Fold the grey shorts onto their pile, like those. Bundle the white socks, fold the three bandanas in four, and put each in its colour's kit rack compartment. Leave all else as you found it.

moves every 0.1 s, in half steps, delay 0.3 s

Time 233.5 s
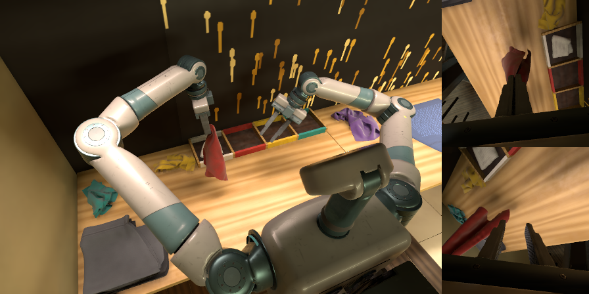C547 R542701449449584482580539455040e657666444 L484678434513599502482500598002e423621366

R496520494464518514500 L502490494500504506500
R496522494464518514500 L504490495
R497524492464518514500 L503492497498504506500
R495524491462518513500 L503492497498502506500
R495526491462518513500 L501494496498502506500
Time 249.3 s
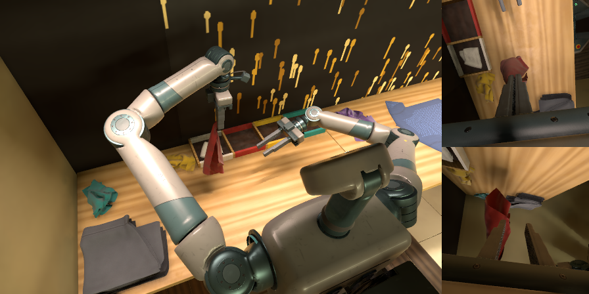C547 R538717446416535458545499411040e668693432 L496675438500600500528500404002e435626381

hold
hold
hold
hold
hold
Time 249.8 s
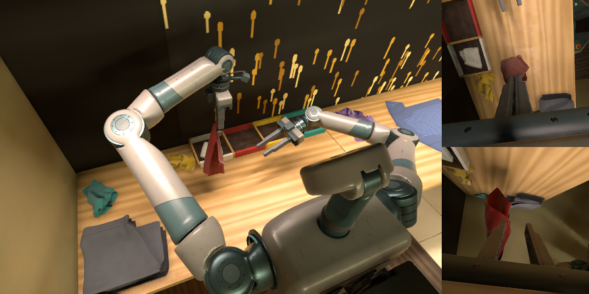C547 R538717446416535458545499410040e668693432 L496675438500600500528500404002e435626381

hold
hold
hold
hold
hold
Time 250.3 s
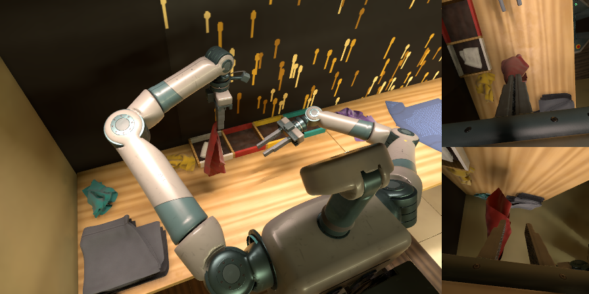C547 R538717446416535458545499410040e668693432 L496675438500600500528500404002e435626381

hold
hold
hold
hold
hold
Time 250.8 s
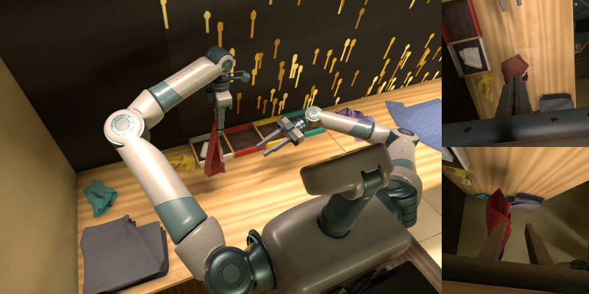C547 R538717446416535458545499411040e668693432 L496675438500600500528500404002e435626381

hold
hold
hold
hold
hold
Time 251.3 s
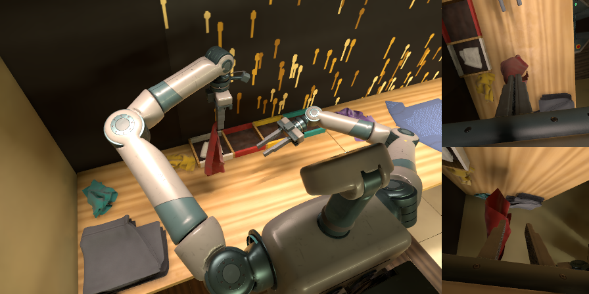C547 R538717446416535458545499411040e668693432 L496675438500600500528500404002e435626381

hold
hold
hold
hold
hold
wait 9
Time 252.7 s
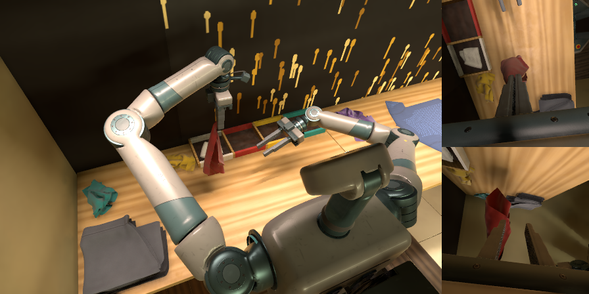C547 R538717446416535458545499411040e668693432 L496675438500600500528500404002e435626381

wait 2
R490500492 L499498497500496500500
R481502484500502500500 L499498497500490500500
R466506471 L499498497500480500500
R453510462500504500500 L497498497502472501500
R441514455500506500500 L497498497502466501500
R432514449499508502500 L497498497501460498500
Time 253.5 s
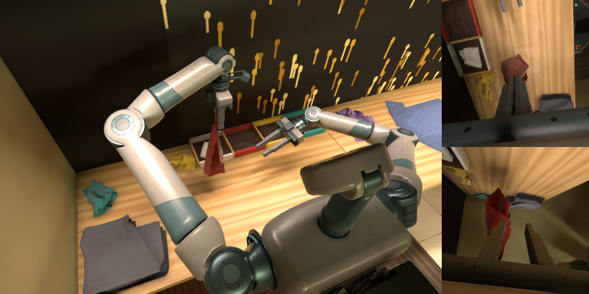C547 R537718445416535458544499410040e668693432 L496675438500600500530500405002e435626381

R429514446501508503500 L497498497501458498500
R430512444502508501500 L497498497501456498500e501490496
R435510446502506501500 L497498497500460500500
R442510451500506500494 L499498497500464500500
R454510458e470500516 L499496497500470500500
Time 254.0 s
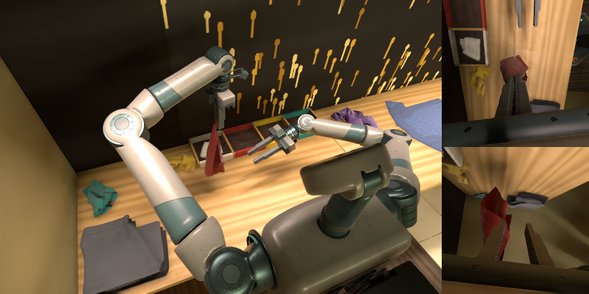C547 R526720437414534461541499409040e663696434 L495675438500600500551500414002e435625380

R465508469500504500500e475498514 L499498497500476500500
R478504478 L499498497500484500500
hold
hold
R499498497
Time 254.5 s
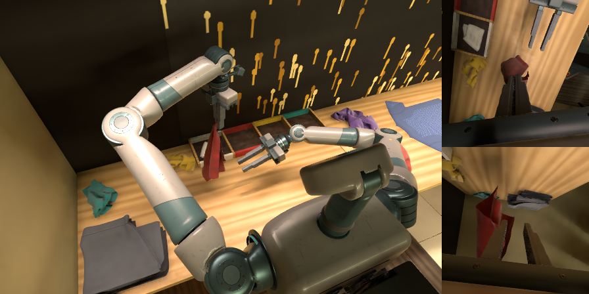C547 R514723428413534465538500407034e657696437 L495674438500600500571500429002e435623379

hold
hold
hold
hold
hold
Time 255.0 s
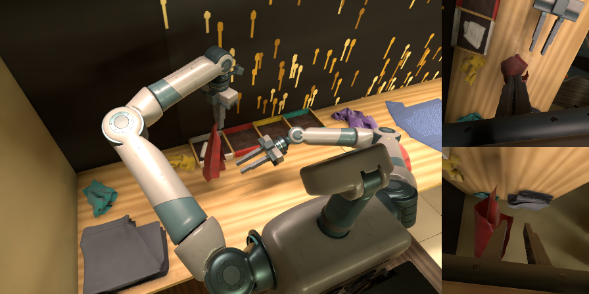C547 R514723427413534465537500407034e657696438 L495674438500600500572500431002e435623379

hold
hold
hold
hold
hold
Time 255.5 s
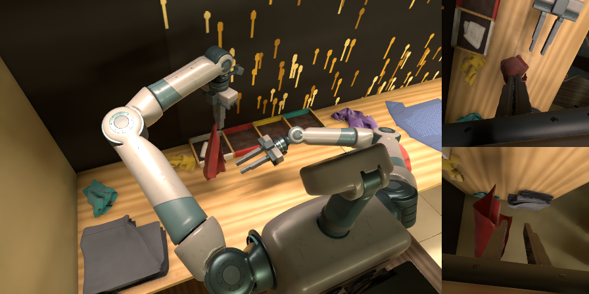C547 R514723428413534465537500407034e656696438 L495674438500600500572500431002e435623379

hold
hold
hold
hold
hold
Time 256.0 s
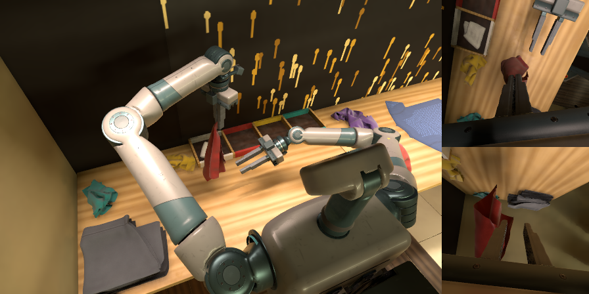C547 R514723428413534465537500407034e656696438 L495674438500600500572500431002e435623379

hold
hold
hold
hold
hold
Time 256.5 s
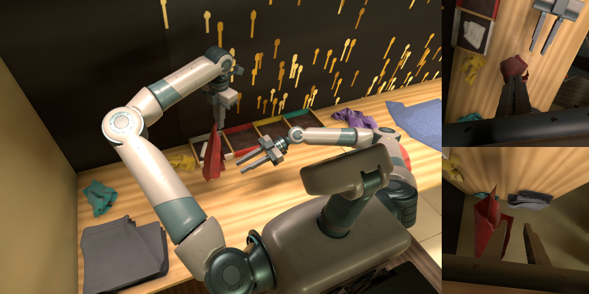C547 R514723428413534465537500407034e656696438 L495674438500600500572500431002e435623379

hold
hold
hold
hold
hold
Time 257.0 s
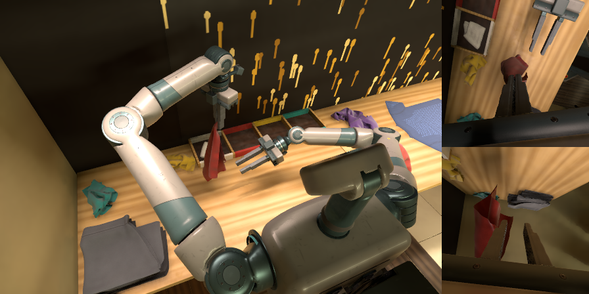C547 R514723428413534465537500407034e656696438 L495674438500600500572500431002e435623379

hold
hold
hold
hold
hold
hold
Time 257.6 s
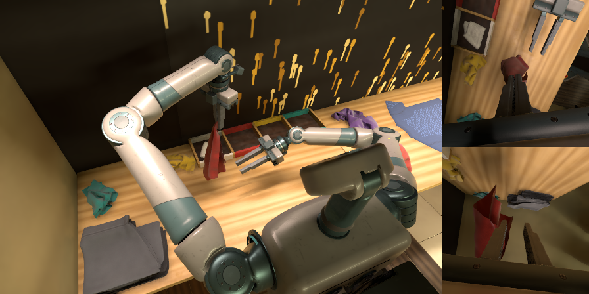C547 R514723428413534465537500407034e656696438 L495674438500600500572500431002e435623379

hold
hold
hold
hold
hold
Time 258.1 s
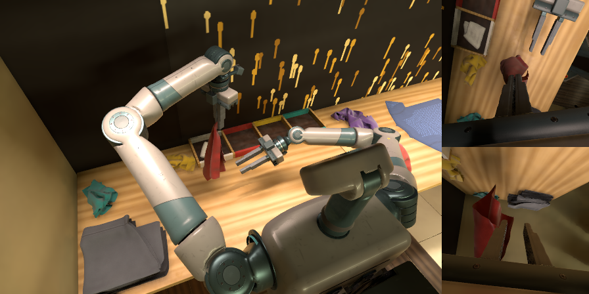C547 R514723428413534465537500407034e656696438 L495674438500600500572500431002e435623379

hold
hold
hold
hold
hold
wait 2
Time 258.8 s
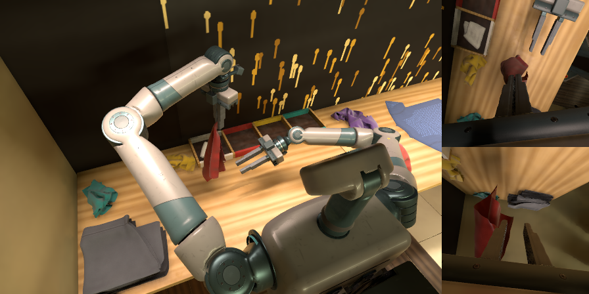C547 R514723428413534465537500407034e656696438 L495674438500600500572500431002e435623379

hold
hold
hold
hold
hold
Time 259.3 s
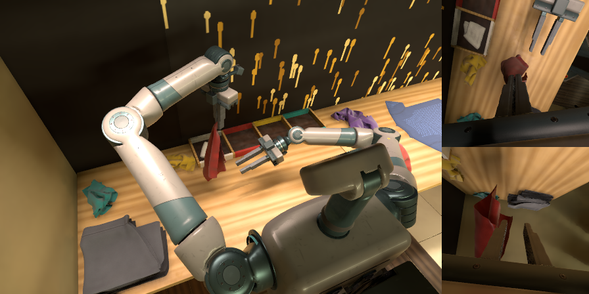C547 R514723428413534465537500407034e656696438 L495674438500600500572500431002e435623379

hold
hold
hold
hold
hold
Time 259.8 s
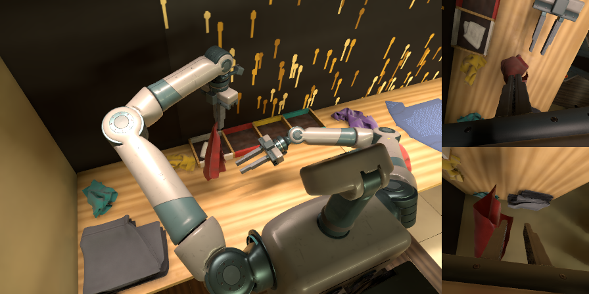C547 R514723428413534465537500407034e656696438 L495674438500600500572500431002e435623379

hold
hold
hold
hold
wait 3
R490500494
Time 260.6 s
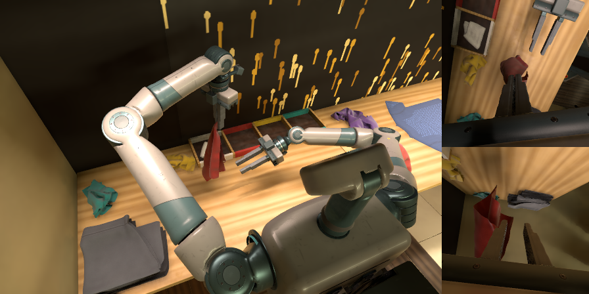C547 R514723428413534465537500407034e656696438 L495674438500600500572500431002e435623379

R478500489
R463500485
R451500483
R440502478
R435504474
R429506472 L500498496
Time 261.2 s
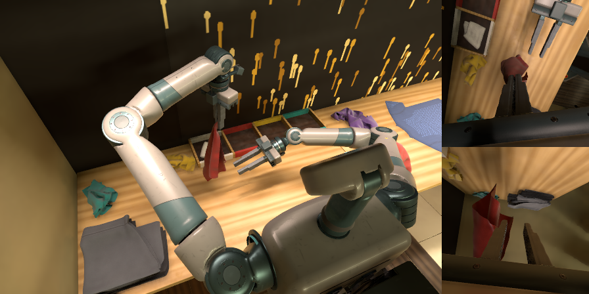C547 R510723426413534465537500407034e654697439 L495674438500600500572500431002e435623379

R429506472
R435510474
R443516475500502500496
R455516478
R464514481
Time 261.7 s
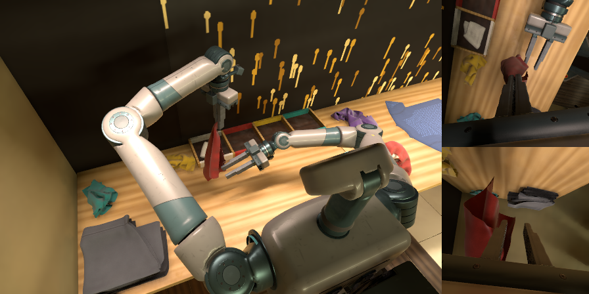C547 R497725422413534465537500407034e642697443 L495674438500600500572500431002e435623379

R479508487
hold
hold
hold
hold
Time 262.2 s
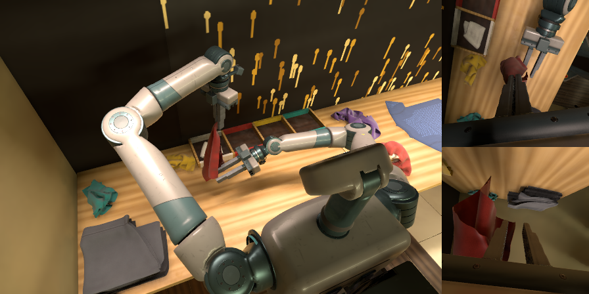C547 R489728419413534465537500407030e633697446 L495674438500600500572500431002e435623379

hold
R500498496501500498488
hold
hold
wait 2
R501498498502500501491
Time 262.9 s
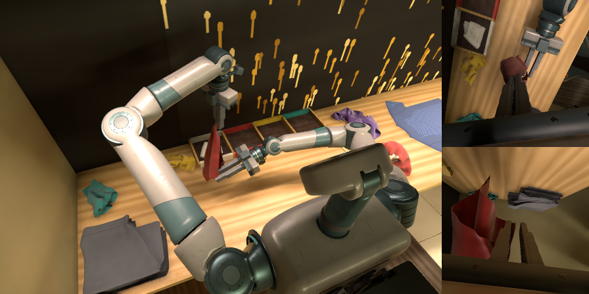C547 R489728419413535466537500407018e633697446 L495674438500600500572500431002e435623379

hold
R501498498500500500493
Re496500500
R499498497500500500500
hold
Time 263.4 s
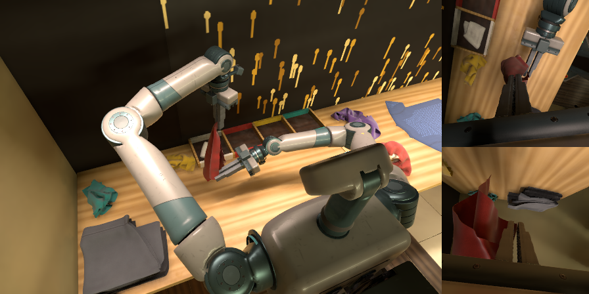C547 R489728419413535466537500407007e633697446 L495674438500600500572500431002e435623379

hold
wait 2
R507500499501500498500 L500500496500494500500
R517500500501500496500 L500500496500486500500
R530502506503500493500 L498502495500476500500
R540504507504500489500 L499504493500468500500
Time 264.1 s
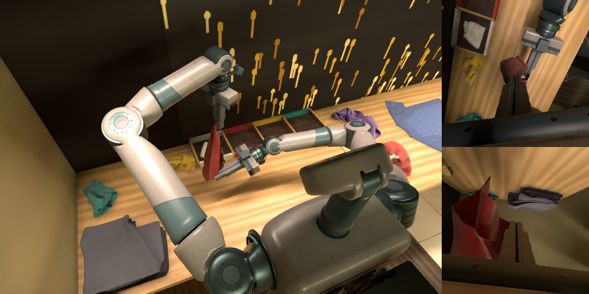C547 R489728419413535466537500407002e633696446 L495674438500600500572500431002e435623379

R550506509505500487500 L499506493500460500500
R554506511506500485500 L497506490500454500500
R556504512507500483500 L496508490500452500500
R556502512507500483500 L496508490500450500500e495492491
R555500513507502483500 L496508490500450500500
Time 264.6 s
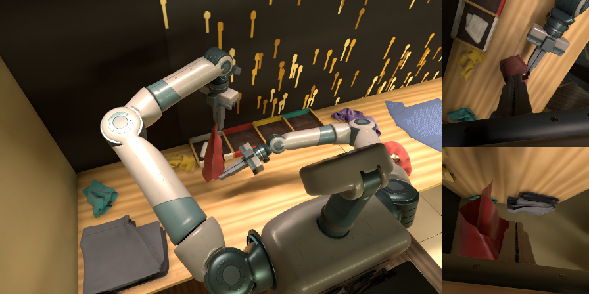C547 R495729420414539466537500407002e637692446 L495675437500600500582500443002e435623378

R555498513505500483500 L496508490500450500500
R554498515505500483500e530456499 L496510488500450500500
R552498516506500481500e526458500 L497512490500450500500
R549496517507500481500e526456500 L497512490501450498500
R547494517507500483500 L497512490500450500500
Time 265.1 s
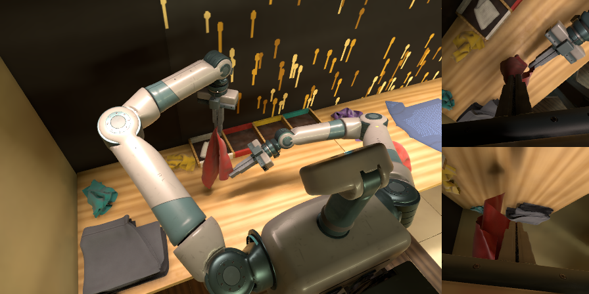C547 R506729423419550469536500407002e645685446 L494677436500600500596500473002e433621377

R547490517507500483500 L496512490500450500500
R547488517507500483500 L497512490500450500500
R546486519507502483500 L497514490500450500500
R544484520507502483500 L496516490500450500500
R543484517507500483500 L496516490500450500500e497494492
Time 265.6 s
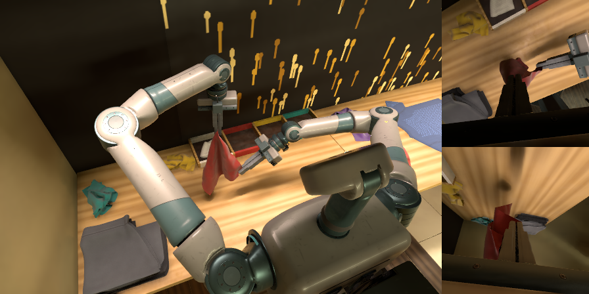C547 R516729427425560471536500407002e650677445 L493680434500600500600500507002e432620375

R541482516507500481500 L496516490501450498500
R542482515507500481500 L496516488501450498500
R539480516506500481500 L496516488501450498500
R537478515505500483500 L496516490500450500500
R536476517505500483500 L497514492500450500500
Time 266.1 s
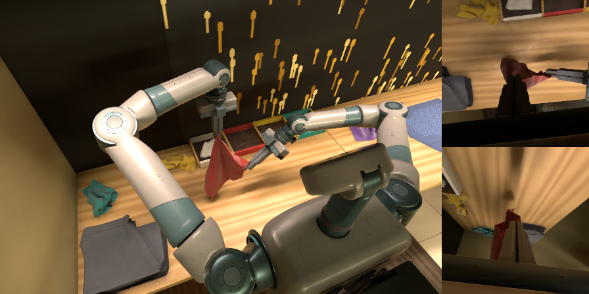C547 R525726431432569474535500406002e655670444 L493683433500600500591500540002e432619373

R536474519507502483500 L497516492500450500500
R534472518507502483500e503456499 L497516490500450500500
R532470517507502483500e498458499 L496516490500450500500e500492496
R530470516507500483500 L497516490500450500500
R528470516507500481500 L496518490500450500500
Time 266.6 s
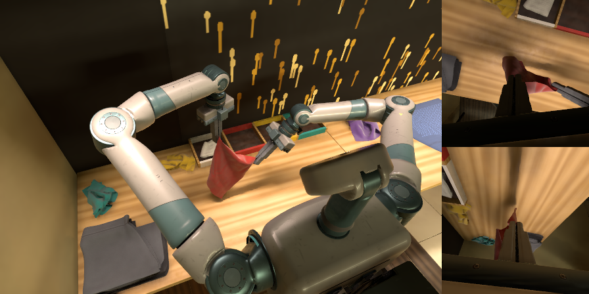C547 R533722435442578478535499406002e657661444 L492687431500600500570500571002e430618372

R524470514507500481500 L497518490500450500500
R520468515507500483500 L496518490500450500500
R518466514507500483500 L496518490500450500500
R516464513507500483500 L496518490500450500500
R514464512507502483500 L497518490501450498500
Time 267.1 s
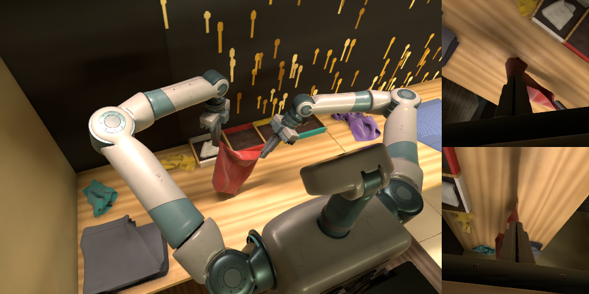C547 R538717438450585482534500406002e657655444 L491690430500600500545500589002e430616371

R512462513507502483500 L495516491503450499500
R509462514507502483500 L495516491502450501500e501494496
R509460514507500483500 L495518491500450500500e503492497
R507460514507500481500 L495518491500450500500
R506462513507500483500 L497518492500452500500
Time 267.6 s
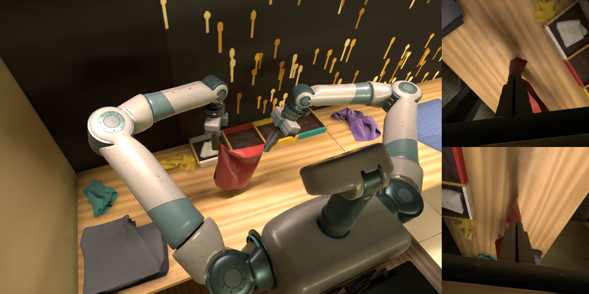C547 R542710441460590486533500406002e654648444 L491694429500600500512500599002e430616370

R504464512506500485500 L497516492500456500500
R501470507503500486500 L497514492500464500500
R501476507504502491500 L499510493500472500500
R501484503
hold
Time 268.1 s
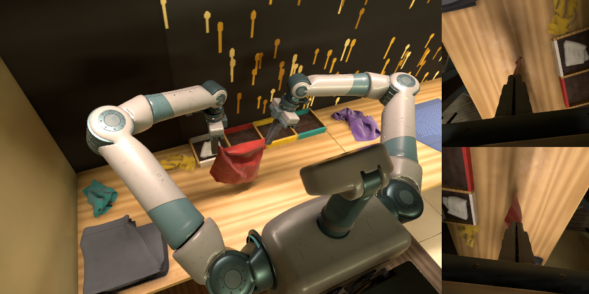C547 R543703445470595489533500406002e648641445 L490698428500600500479500598002e430614369

R501496498501500498500
hold
hold
hold
hold
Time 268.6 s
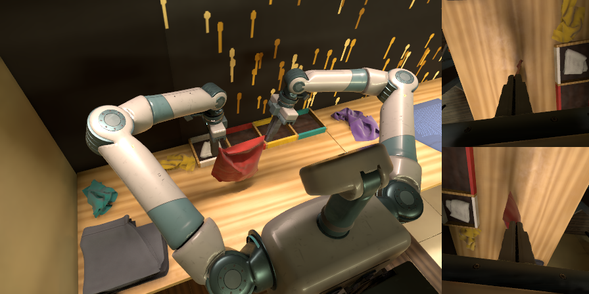C547 R543700446474596491533500405002e646638445 L490699427500600500467500594002e430614369

hold
hold
hold
hold
hold
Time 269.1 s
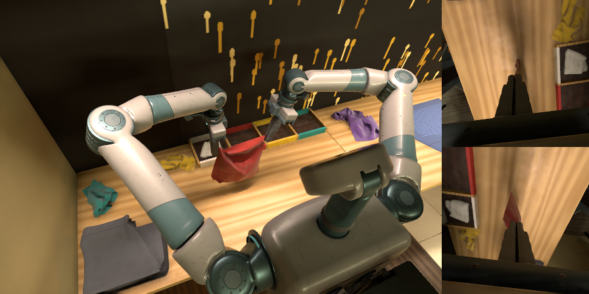C547 R543700446475596491533500406002e645638445 L490699427500600500467500595002e430614369

hold
hold
hold
hold
hold
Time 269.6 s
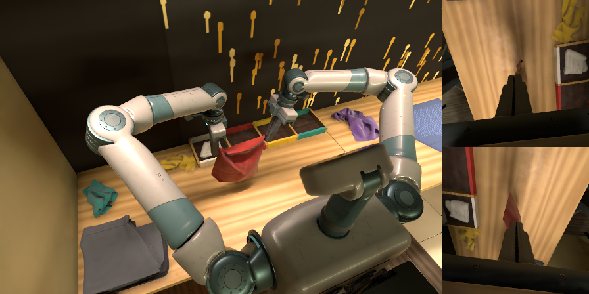C547 R543700446474596491533500406002e645638445 L490699427500600500467500595002e430614369

hold
hold
hold
hold
hold
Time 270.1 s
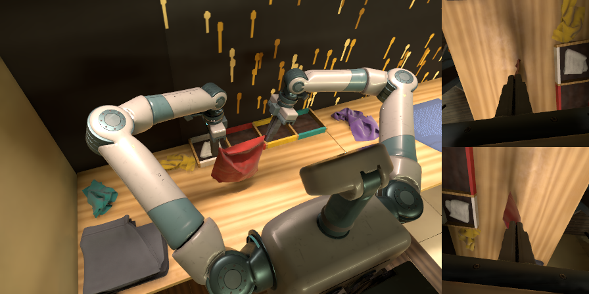C547 R543700446474596491533500406002e645638445 L490699427500600500467500595002e430614369

hold
hold
R493500512 L491502512501500498500
R484502530 L484506530501502498500
R475506552500498500500e465504512 L472512553501504496500
R465512570503496499500 L465520570501508496500
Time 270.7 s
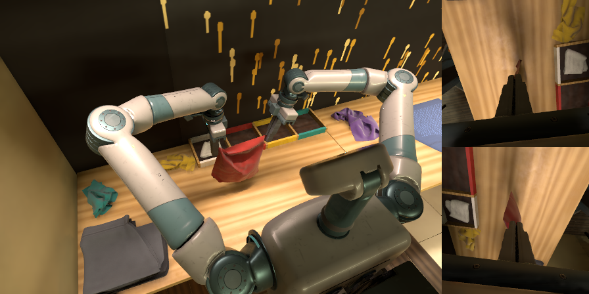C547 R543700446474596491533500406002e645638445 L490699427500600500467500595002e430614369

R459516581 L460526579501510496500
R456520582505496498500 L456530582504510495500e504546532
R461524575 L459534574504512495500e503546529
R468526565505496498500 L463536565504512495500e504544527
R476530549505496498500 L471540546504512495500
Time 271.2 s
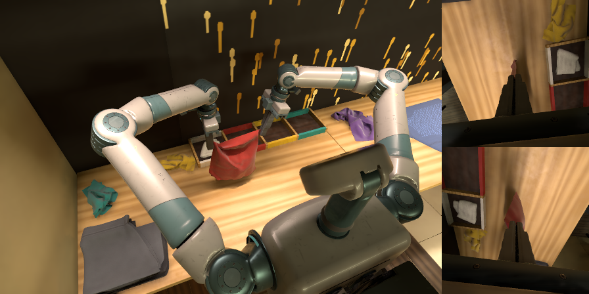C547 R538702458475596491535500406002e639639448 L484703439503600500471500596002e430619372

R483534532505494498500 L479544530506512496500
R491540512506494500500 L487548510507512499500
R497546492510490502500 L494554493508512501500
R506554474512490503500 L503560475509512504500
R512560460512488503500 L511566461509512504500
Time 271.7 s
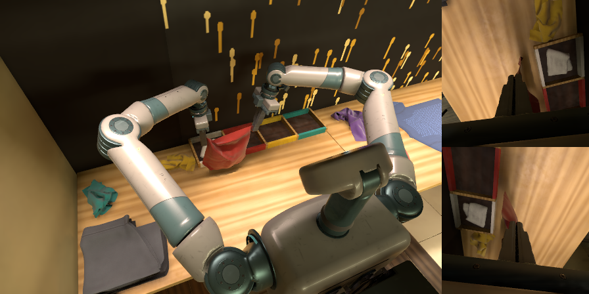C547 R532708469477597492538501407002e630642450 L478711450506600502479499598002e430628377

R517566451511488504500 L519570447509512504500
R520572444511486504500e531530497 L520574439509512504500e479520487
R521576437511486504500 L523578432509512504500
R523576432512486503500 L525580428509512504500
R524578430512488503500 L525578428509510504500
